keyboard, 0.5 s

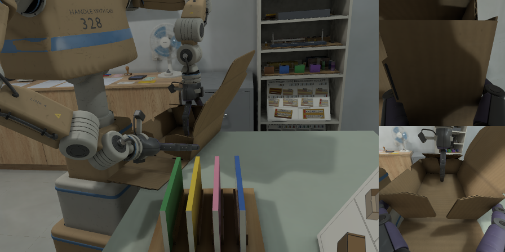R -93 327 801, 41 31 86, 90 0 -43, 126, tips 0 -101 126, 0 101 129. L -8 347 979, 0 100 0, 42 0 91, 105, tips 0 62 145, 0 -60 146. Base. Camera 1169, -2 33 94, 100 7 0

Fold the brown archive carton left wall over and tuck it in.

R> d3 w2 thumb 0 37 18 index 0 -57 18 L> d1 r7 w1 x20 thumb 0 -8 1 index 0 10 2
